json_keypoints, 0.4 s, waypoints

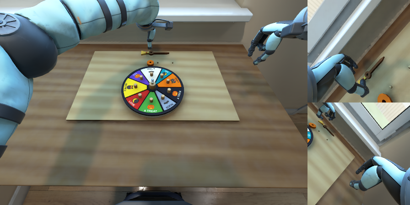R 579 -292 923, 0 0 -100, 100 0 0, 14, tips 13 21 105, 13 58 106, 5 37 62. L 765 11 842, 0 1 -100, -100 7 0, 23, tips 13 -15 91, 14 -63 91, 5 -37 62. Base. Head 0 35. Camera 268 -1 1156, 55 0 -84, 0 -100 0
{"right": {"points": [578.7, -293.1, 1042.7, 562.3, -292.6, 922.7, 595.8, -292.4, 922.8], "thumb": [12.9, 21.0, 104.7], "index": [13.2, 57.6, 106.0], "middle": [5.1, 36.7, 62.2]}, "left": {"points": [765.6, 10.0, 962.0, 744.0, 12.3, 842.1, 786.5, 9.5, 841.9], "thumb": [13.1, -14.5, 91.0], "index": [13.5, -62.9, 91.1], "middle": [4.9, -36.6, 61.6]}, "base": [0.0, 0.0, 0.000], "head": [0.001, 0.619]}

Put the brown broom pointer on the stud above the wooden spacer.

{"right": {"points": [578.8, -293.0, 1042.6, 562.2, -292.5, 922.6, 596.0, -292.3, 922.7], "thumb": [13.0, 20.8, 104.7], "index": [13.2, 57.7, 105.9], "middle": [4.7, 37.0, 61.5]}, "left": {"points": [774.7, 11.1, 951.4, 754.0, 12.2, 831.4, 796.0, 10.0, 831.5], "thumb": [13.2, -15.9, 91.0], "index": [13.3, -61.8, 90.8], "middle": [4.9, -36.5, 61.8]}}
